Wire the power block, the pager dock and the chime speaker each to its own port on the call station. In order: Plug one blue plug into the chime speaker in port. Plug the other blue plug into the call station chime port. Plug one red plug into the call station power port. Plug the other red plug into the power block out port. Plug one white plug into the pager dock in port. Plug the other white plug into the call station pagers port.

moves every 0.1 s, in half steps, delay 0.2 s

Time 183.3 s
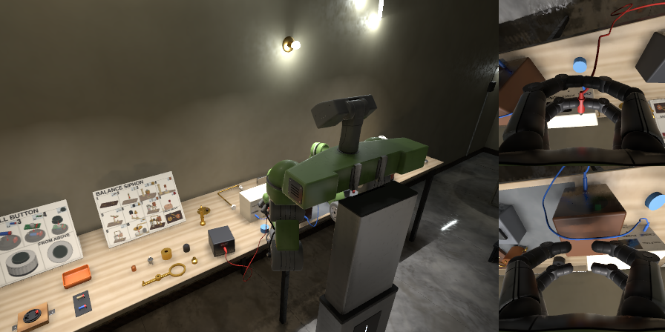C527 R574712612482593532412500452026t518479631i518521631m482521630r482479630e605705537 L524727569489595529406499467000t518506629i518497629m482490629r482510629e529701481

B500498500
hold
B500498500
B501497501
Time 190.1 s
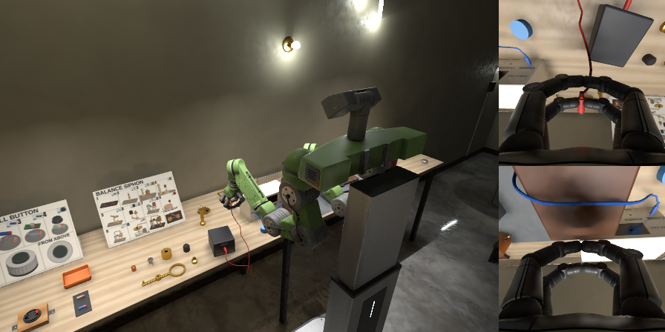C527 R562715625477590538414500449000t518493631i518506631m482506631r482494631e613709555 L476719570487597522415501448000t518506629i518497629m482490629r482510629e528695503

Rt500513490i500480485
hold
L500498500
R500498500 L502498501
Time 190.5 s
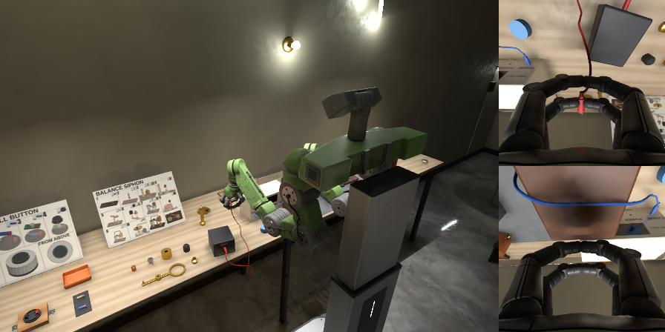C527 R562715625477590538414500449000t518494630i518504630m482504630r482495630e613709555 L476719570486597522415500448000t518506629i518497629m482490629r482510629e528695503

hold
R503500500
hold
hold
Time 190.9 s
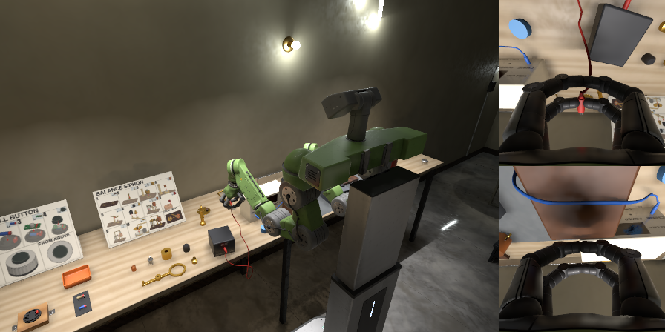C527 R562715625477590538414500449000t518494630i518504630m482504630r482495630e613709555 L476719570486597522415500448000t518506629i518497629m482490629r482510629e528695504

hold
R501512498
R501524498
R502536497
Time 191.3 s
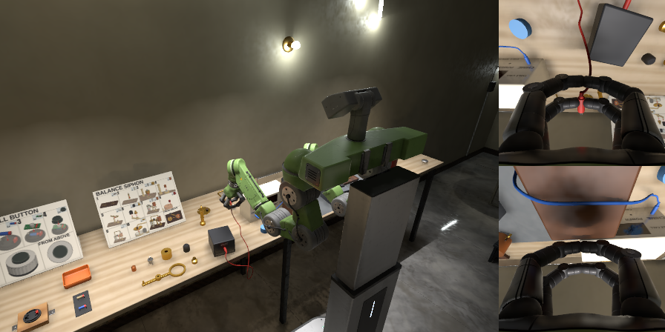C527 R562716625477590538414500449000t518494630i518504630m482504630r482495630e613710555 L476719570486597522415500448000t518506629i518497629m482490629r482510629e528695504

R504540495
R511530486
R519512472503498500500
R524502458504498501500
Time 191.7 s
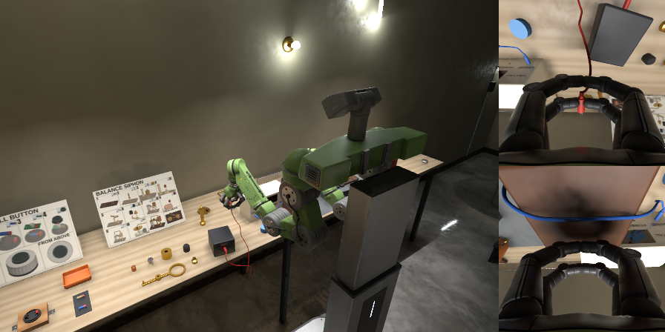C527 R563724624478590538414500449000t518494630i518504630m482504630r482495630e615714552 L476719570486597522415500448000t518506629i518497629m482490629r482510629e528695504

R529498452505500504500
R530498450505500504500
R530500450503500502500
R529500452503500502500
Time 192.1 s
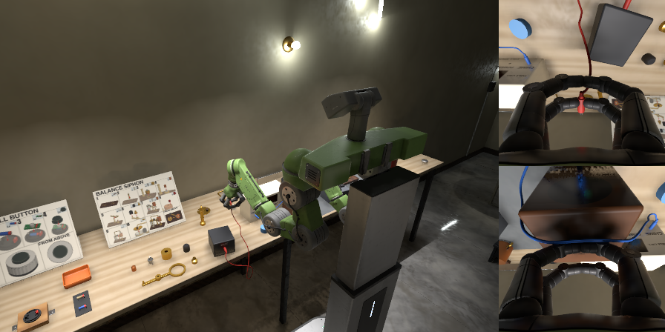C527 R568724615476588541414500448000t518494630i518504630m482504630r482495630e622717543 L476719570486597522415500448000t518506629i518497629m482490629r482510629e528695504

R529496455503500502500
R521478468
R510458487
R492452514494500495500
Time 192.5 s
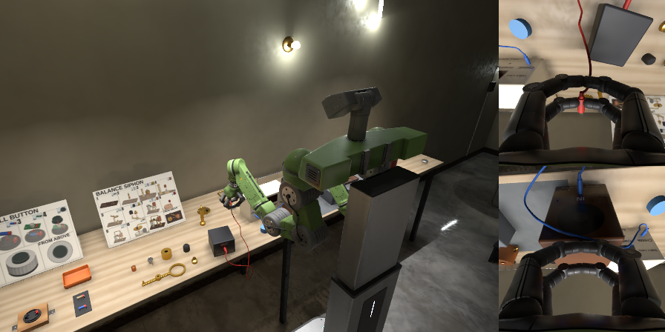C527 R573723606474587543414500448000t518494630i518504630m482504630r482495630e628718535 L476719570486597522415500448000t518506629i518497629m482490629r482510629e528695504

R477460538486498489500
R466478555480496487500
R467496557480496487500
R479502537488498493500
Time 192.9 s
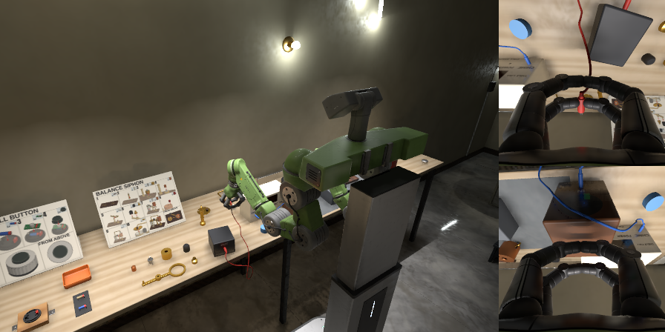C527 R571715611478591536415501447000t518494630i518504630m482504630r482495630e623711542 L476719570486597522415500448000t518506629i518497629m482490629r482510629e528695504

hold
hold
hold
hold
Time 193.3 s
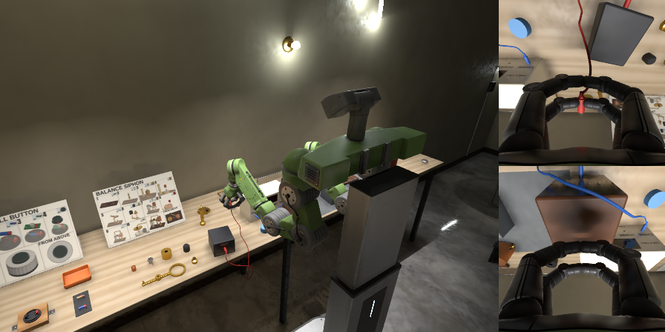C527 R567715617482594528416500446000t518494630i518504630m482504630r482495630e616704552 L476719570486597522415500448000t518506629i518497629m482490629r482510629e528695504

hold
R499500502
hold
hold
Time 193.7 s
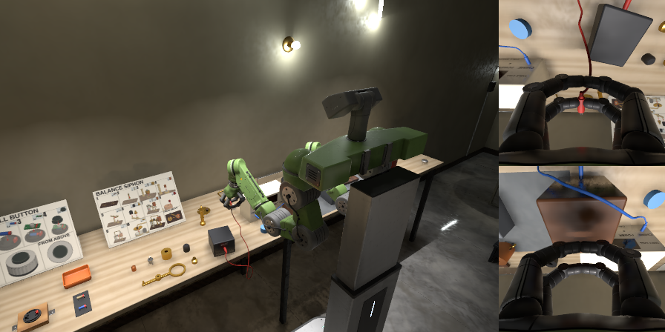C527 R567715617482594529416500446000t518494630i518504630m482504630r482495630e616704551 L476719570486597522415500448000t518506629i518497629m482490629r482510629e528695504

hold
Rt500510493i500483489m500483489r500517489
Rt500501502i500491499m500491499r500509499
Rt500471516i500528517m500528517r500473517
